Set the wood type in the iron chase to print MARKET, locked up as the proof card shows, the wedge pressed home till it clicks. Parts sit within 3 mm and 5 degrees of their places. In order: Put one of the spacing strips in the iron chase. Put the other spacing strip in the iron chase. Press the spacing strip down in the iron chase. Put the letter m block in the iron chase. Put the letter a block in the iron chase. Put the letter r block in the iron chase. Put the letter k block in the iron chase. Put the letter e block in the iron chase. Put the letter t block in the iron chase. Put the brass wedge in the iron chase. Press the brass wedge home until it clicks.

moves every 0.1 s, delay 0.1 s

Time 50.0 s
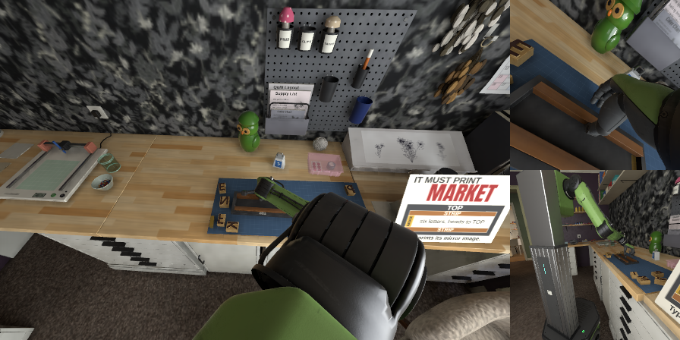C550 R506691373502600500503500600043t515518624i524575626m507576625r490540566e561624297 E452550

Rt500502500
hold
Rt500501500
hold
hold
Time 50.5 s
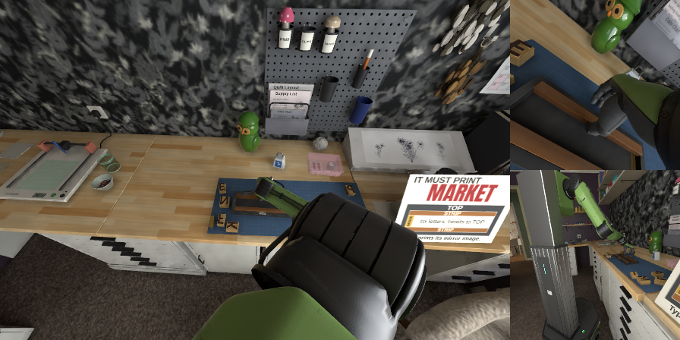C550 R506691373502600500503500600041t515519624i524575626m507576625r490540566e561624297 E452550

R500495500e500496500
R500487500e500488500
R500479500t500500501e500481501
R500474500e501478501
R500472500t500499500e501477501
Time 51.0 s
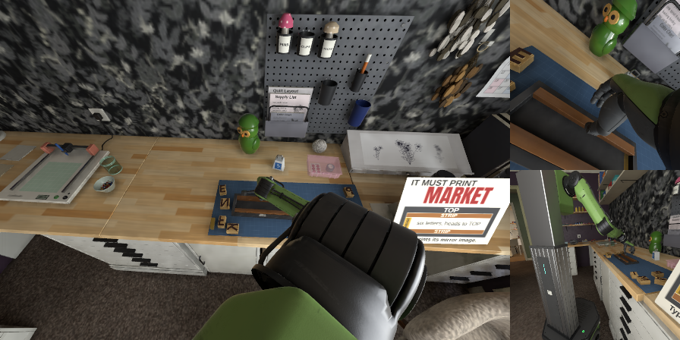C550 R506689373502600500503500600041t515519625i524575626m507576625r490540566e561625297 E452550

R500475500e500477501
R500480500e499479500
R500487500e497482499
hold
hold
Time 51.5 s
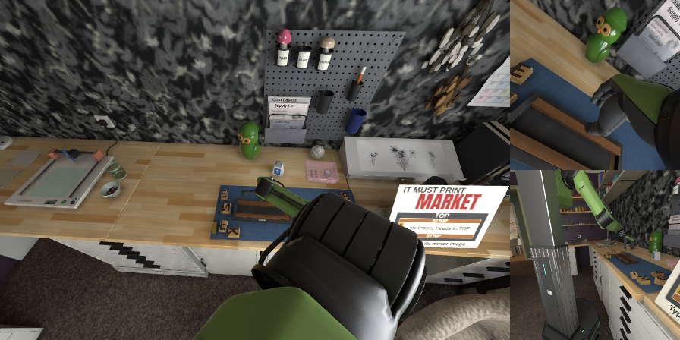C550 R506691373502600500503500600042t515518624i524575626m507576625r490540566e561624297 E452550

hold
hold
hold
B500500498
B500500491
B500500477
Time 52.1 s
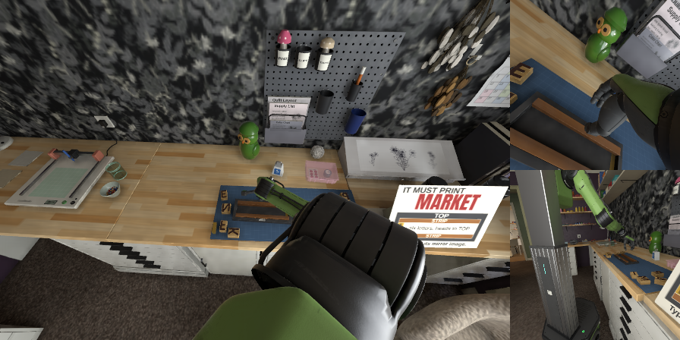C550 R506691373502600500503500600042t515518624i524575626m507576625r490540566e561624297 E452550

R501499500 B500500462
B500500449
R502500499500501500500 B500500439
B500500432
B500500427
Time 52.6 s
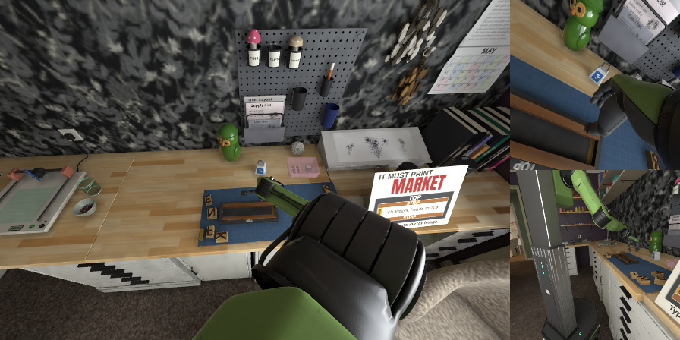C550 R507691373502600500504500600042t515518624i524575626m507576625r490540566e561624297 E452550

B500500425
B500500426
B500500431
B500500437
B500500447
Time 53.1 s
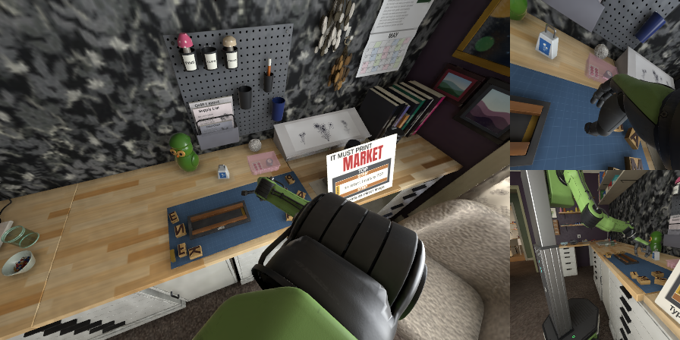C550 R507691373502600500504500600042t515518624i524575626m507576625r490540566e563624296 E452550

B500500459
B500500473
R499499500 B500500487
R498499500
hold
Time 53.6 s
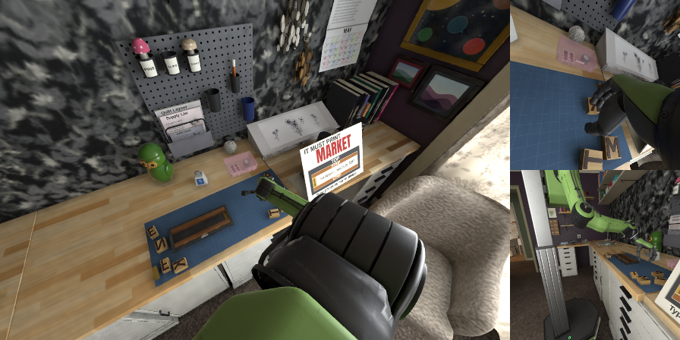C550 R507690373502600500504500600042t515518624i524575626m507576625r490540566e561624297 E452550

hold
R500500500500499500500
hold
R500500500500500500500
hold
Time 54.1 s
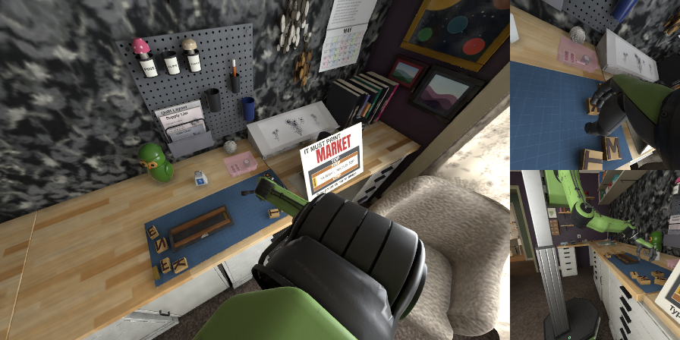C550 R506690373502600500503500600042t515518624i524575626m507576625r490540566e561624297 E452550

hold
R503501500499503500500t500494500i500507500m500506500
R506502500499506501500t500490500i500510500m500510500
R508503500498510501500
R510504499497513501500
R511504500497514501500
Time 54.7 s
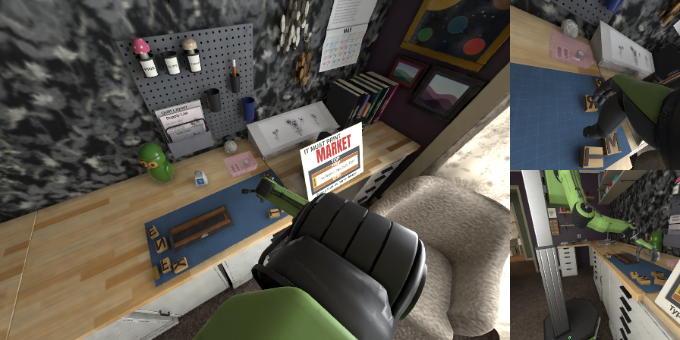C550 R510692373500600497517503599061t514509624i524584626m507585625r490540566e560624298 E452550

R512505500498514501500
R512505500498514500500
R512506500498515500500
R512505500498515500500
R512504500499514500500
